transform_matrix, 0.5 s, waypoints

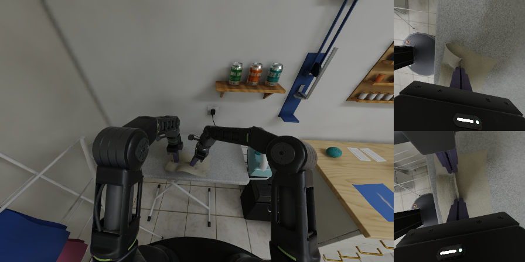R 527 70 906, -4 38 -93, 100 -1 -5, 2. L 532 165 924, -8 -1 -100, 99 -8 -8, 2. Camera 59 7 1560, 76 6 -65, 8 -100 0
right matrix: 0.034 0.998 -0.044 0.527 0.927 -0.015 0.375 0.070 0.374 -0.053 -0.926 0.906; gripper: 0.002
left matrix: 0.075 0.994 -0.078 0.532 0.997 -0.076 -0.011 0.165 -0.017 -0.077 -0.997 0.924; gripper: 0.002

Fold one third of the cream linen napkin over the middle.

right matrix: -0.195 0.969 0.153 0.521 0.851 0.090 0.517 0.068 0.487 0.232 -0.842 0.923; gripper: 0.000
left matrix: 0.116 0.982 0.146 0.526 0.992 -0.107 -0.066 0.167 -0.049 0.153 -0.987 0.934; gripper: 0.000
